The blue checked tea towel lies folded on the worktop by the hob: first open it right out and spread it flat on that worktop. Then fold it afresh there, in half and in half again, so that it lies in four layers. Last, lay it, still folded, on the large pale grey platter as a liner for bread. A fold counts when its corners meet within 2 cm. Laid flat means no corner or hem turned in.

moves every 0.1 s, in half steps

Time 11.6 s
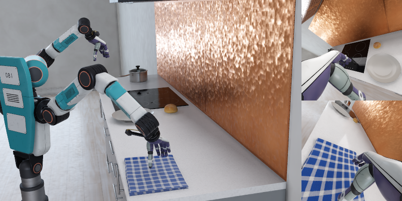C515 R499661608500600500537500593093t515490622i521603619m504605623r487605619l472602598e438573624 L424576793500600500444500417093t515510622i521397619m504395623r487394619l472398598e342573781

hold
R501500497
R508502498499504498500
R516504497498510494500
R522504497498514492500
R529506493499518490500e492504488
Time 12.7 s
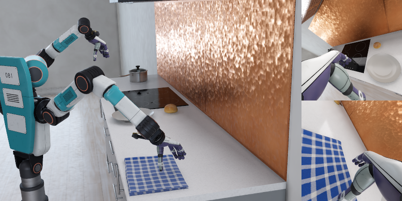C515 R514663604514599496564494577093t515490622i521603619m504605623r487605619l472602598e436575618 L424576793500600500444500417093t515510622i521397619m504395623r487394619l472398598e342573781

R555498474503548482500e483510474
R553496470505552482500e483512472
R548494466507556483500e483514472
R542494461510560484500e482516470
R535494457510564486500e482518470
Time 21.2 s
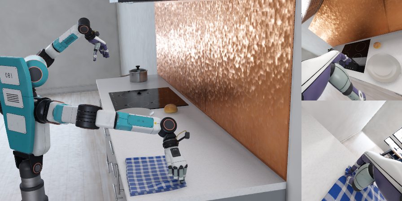C515 R524674581501600500528500404000t516537619i517553620m506534582r491530574l483531566e435609600 L424576793500600500444500417093t515510622i521397619m504395623r487394619l472398598e342573781

R501506502t500509499i502490497m500499496r500499496l501499496
Rt500508499i501492497m500499496r500499496l501500496
Rt500505500i501494498m500499496r500499496l501500497
Rt500503500i501495498m500500496r500499496l500501498
Rt500501501i501496499m500501499r500500498l500501501
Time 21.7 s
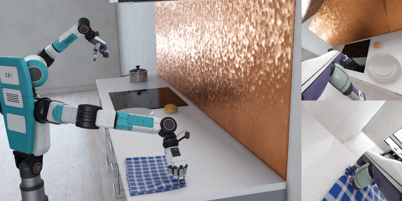C515 R524674582501600500528500404000t516538620i517555621m506532575r492528568l483531559e435609600 L424576793500600500444500417093t515510622i521397619m504395623r487394619l472398598e342573781

Ri500497499m500501502r500501500l500501504
R502508499t499500501i500498499m500501504r500501502l500500505
Rt499499501m500501505r500501503l500500505
Ri500498500m500501505r500501503l500500505
Rt500502500i501495499m500501504r500501503l500501504
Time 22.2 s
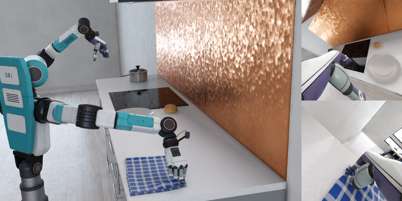C515 R524674582501600500528500404000t516538621i517555621m506534581r492530573l482531565e435609600 L424576793500600500444500417093t515510622i521397619m504395623r487394619l472398598e342573781

R500508500501500502500t501511496i503486495m500501501r499500500l500501502
Rt503521490i505476489m500500497r500499496l501500498
Rt503527486i505470484m500499496l501500496
Rm500499496r500499496
Rm500499496r500499496l501500496
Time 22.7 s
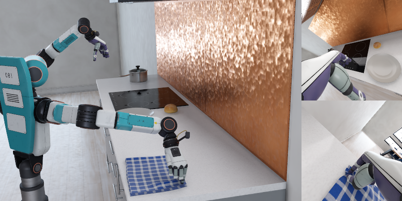C515 R524674582500600501528501404000t516539620i517555621m506534578r492529571l483531562e435609600 L424576793500600500444500417093t515510622i521397619m504395623r487394619l472398598e342573781

Rm500499496r500499496l501500496
Rm500499496r500499496l501500496
Rm501499496r500500496
R500504500m501499496r500500496
R501486502m500500497
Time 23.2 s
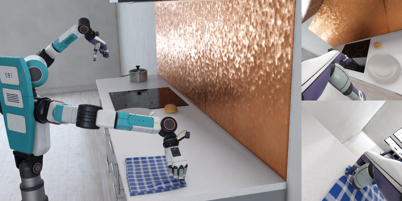C515 R524673582500600501528501404000t516540620i517555621m507532571r492528565l483531557e435609600 L424576793500600500444500417093t515510622i521397619m504395623r487394619l472398598e342573781

R501468508
R495452518
R493450525i506470484r500501498
R497470516
R500492506
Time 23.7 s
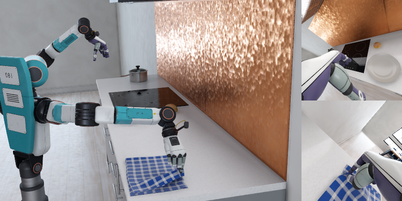C515 R523664586500600501528501404000t515540620i517555621m507532570r492529564l483531557e434606600 L424576793500600500444500417093t515510622i521397619m504395623r487394619l472398598e342573781

hold
hold
hold
R496466520498500501500
R494434540
R492420547497500499500
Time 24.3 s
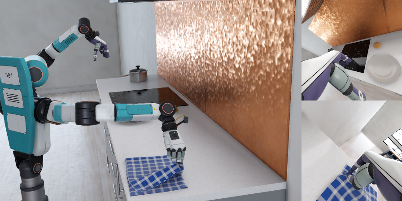C515 R523659589500600500528500404000t515540620i517555621m507532570r492529564l483531557e434604600 L425576793500600500444500417093t515510622i521397619m504395623r487394619l472398598e342573781

R492422547
R494424546498500501500
R493426549498500501500
R492428553497500499500
R491434557
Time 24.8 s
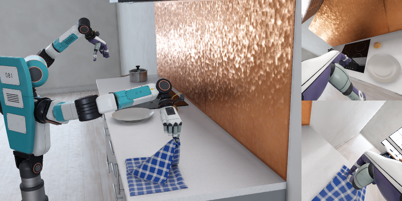C515 R521638602500600498528498404000t515540620i517555621m507532570r492529564l483531557e435600603 L425576793500600500444500417093t515510622i521397619m504395623r487394619l472398598e342573781

R490444566498500501500e512462525
R488454573498500501500e506440532
R487456578497500499500e504432539
R487458578497500499500e502428546
R486464580e500426552
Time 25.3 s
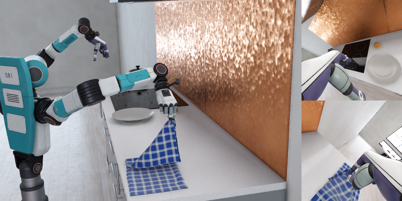C515 R518623624501600495528495404000t515540620i517555621m507532570r492529564l483531557e437585612 L424576793500600500444500417093t515510622i521397619m504395623r487394619l472398598e342574781

R487472584497500499500e498426559
R486480587e501436561
R487486588497498499500e502444565
R486490587e507458561
R485492589498500501500
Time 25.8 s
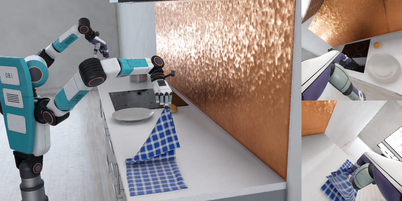C515 R515618645502600491528491404000t515540620i517555621m507532570r492529564l483531557e438568629 L424576793500600500444500417093t515510622i521397619m504395623r487394619l472398598e342574781

R484498587497500499500
R486508587
R487514584499500498500
R485520585497500499500
R485522585
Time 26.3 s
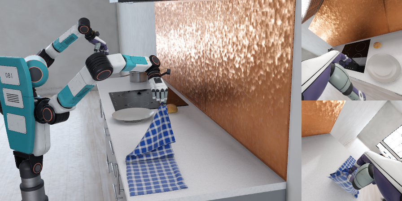C515 R511620672503599488528488405000t515540620i517555621m507532570r492529564l483531557e443565645 L425576793500600500444500417093t515510622i521397619m504395623r487394619l472398598e342574781

R487526584498500501500
R488532580
R487540576499500498500
R487546571499500498500
R489550569498500501500
